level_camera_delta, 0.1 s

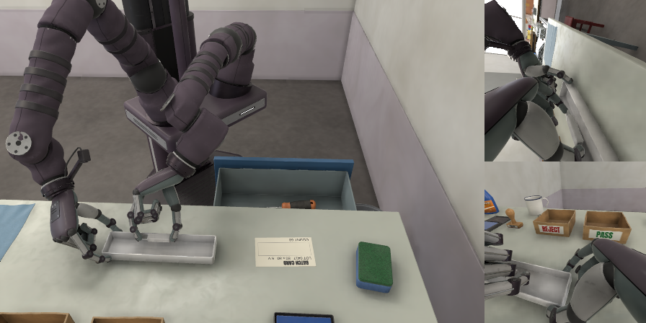R -296 663 507, 62 79 -4, -6 0 -100, 36, tips 15 5 140, 15 76 141, 7 37 65, -9 37 58, -23 36 52. L -195 639 512, -3 76 -65, 100 -1 -6, 38, tips 15 -4 140, 15 -78 141, 7 -35 75, -9 -33 66, -22 -32 59. Camera 1472, -1 65 76, 100 1 0

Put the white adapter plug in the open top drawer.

R500500500500500500485t500508500i500491499m500500501r500500500l500500500 L500474512500500500496t500497500i500503500m500500499r500500500l500500501
